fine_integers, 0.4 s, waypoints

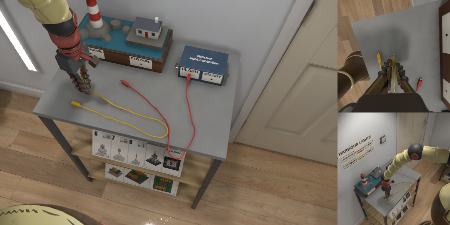R 506 395 57, 0 0 -100, 99 17 0, 11. Base. Camera 196 -127 789, 45 26 -85, 55 -83 3
50589,39514,5697,-20201,-24023,64,1089,0,0,0

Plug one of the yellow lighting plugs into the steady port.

58781,26741,6919,-25437,-18428,61,4,-2,1,3
